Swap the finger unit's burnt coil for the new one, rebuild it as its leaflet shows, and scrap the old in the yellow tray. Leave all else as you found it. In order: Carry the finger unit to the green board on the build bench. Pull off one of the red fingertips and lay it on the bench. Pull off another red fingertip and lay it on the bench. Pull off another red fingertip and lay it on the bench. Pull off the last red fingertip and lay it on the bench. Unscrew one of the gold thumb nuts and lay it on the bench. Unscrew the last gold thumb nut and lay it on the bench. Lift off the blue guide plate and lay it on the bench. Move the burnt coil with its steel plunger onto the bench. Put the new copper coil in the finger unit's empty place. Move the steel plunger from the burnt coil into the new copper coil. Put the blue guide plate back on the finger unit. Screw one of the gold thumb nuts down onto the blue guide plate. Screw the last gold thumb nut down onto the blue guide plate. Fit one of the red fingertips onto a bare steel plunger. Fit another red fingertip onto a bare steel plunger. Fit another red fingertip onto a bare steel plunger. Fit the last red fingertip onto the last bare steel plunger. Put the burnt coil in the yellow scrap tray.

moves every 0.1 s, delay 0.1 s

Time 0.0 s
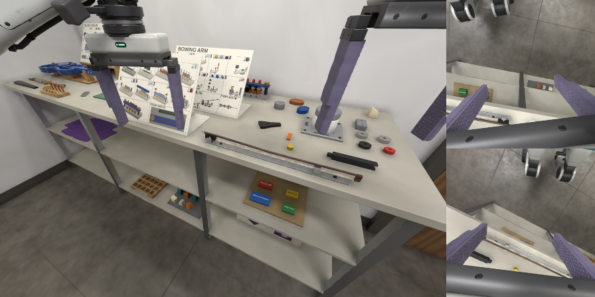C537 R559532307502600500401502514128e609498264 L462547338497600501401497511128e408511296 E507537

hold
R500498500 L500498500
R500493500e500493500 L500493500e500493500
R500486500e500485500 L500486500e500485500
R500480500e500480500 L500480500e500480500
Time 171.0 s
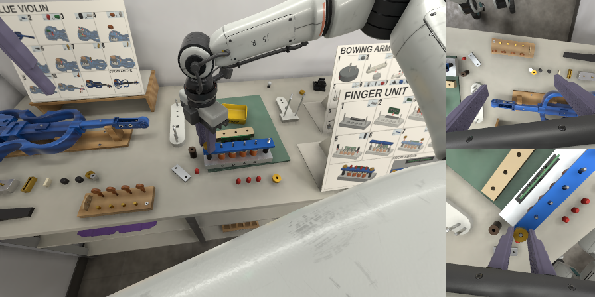C553 R488602331498600501558502419027e562511326 L414543308497600500408497461128e387506246 E478553

hold
R501501500500502500500
hold
hold
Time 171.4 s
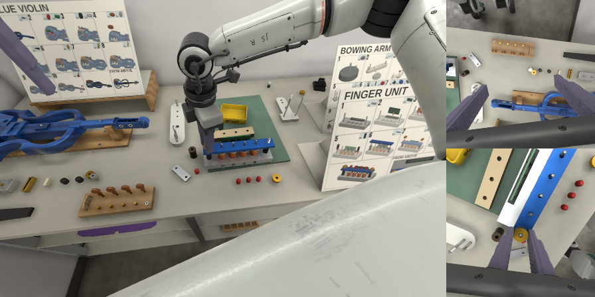C553 R489602332498600502542502409027e562511326 L414543308497600500408497461128e387506246 E478553

R501501500500499500514
R501501500500499500509
hold
hold
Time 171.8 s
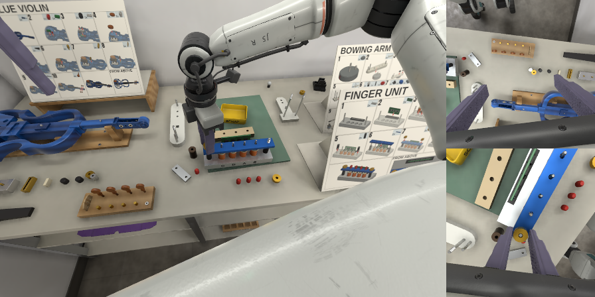C553 R489603332498600502543502410040e562511326 L414543308497600500408497461128e387506246 E478553

hold
hold
R499500500500497500500
R500500501500477500500
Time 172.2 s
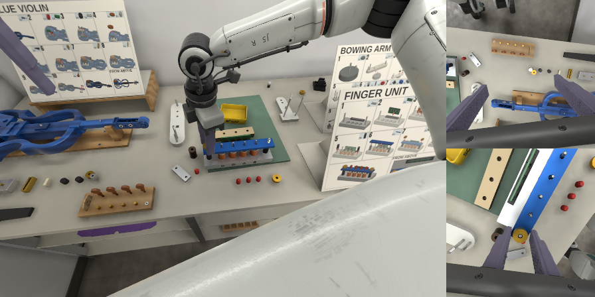C553 R489603332498600502543502410036e562511326 L414543308497600500408497461128e387506246 E478553

R500500501500456500500
R500500500500448500500
R500500500500446500500e501503501
R500500500500445500500
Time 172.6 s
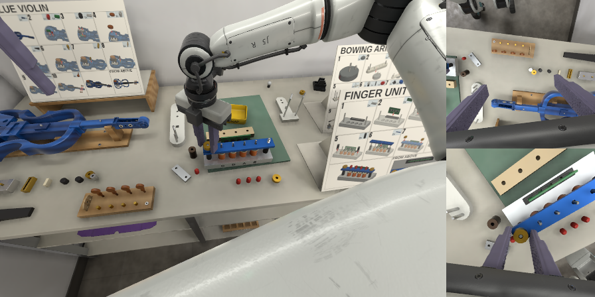C553 R489603330498600500588502453036e563513326 L414543308497600500408497461128e387506246 E478553

R500500500500445500500
R501500500500446500500
R500500500500446500500
R500500499500445500500
